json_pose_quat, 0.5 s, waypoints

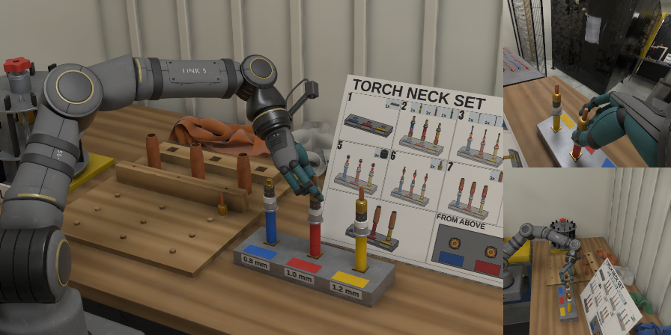R 455 -244 148, 18 -51 -84, -95 -32 0, 11, tips 14 22 105, 24 60 106, 4 31 88. Base. Camera -610 -789 792, 76 47 -45, 51 -86 -5
{"arm": {"position": [0.455, -0.244, 0.148], "rotation": [0.163, 0.779, -0.559, 0.232], "gripper": 0.011, "thumb": [0.014, 0.022, 0.105], "index": [0.024, 0.060, 0.106], "middle": [0.004, 0.031, 0.088]}, "base": [0.000, 0.000, 0.000]}

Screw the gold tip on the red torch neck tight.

{"arm": {"position": [0.452, -0.244, 0.151], "rotation": [0.042, 0.949, -0.132, 0.283], "thumb": [0.014, 0.023, 0.105], "index": [0.023, 0.060, 0.106]}}
